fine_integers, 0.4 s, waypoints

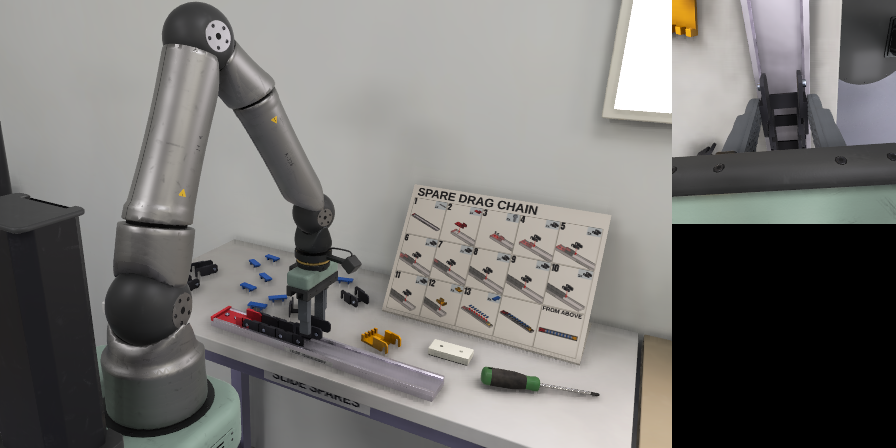R 374 -70 65, 0 0 -100, -100 2 0, 42. Base. Camera -469 -567 603, 83 45 -32, 48 -88 2
37402,-7040,6482,21937,-22447,15,4219,0,0,0

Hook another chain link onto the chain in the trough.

37541,-7009,6375,21937,-22451,16,3237,0,19,4
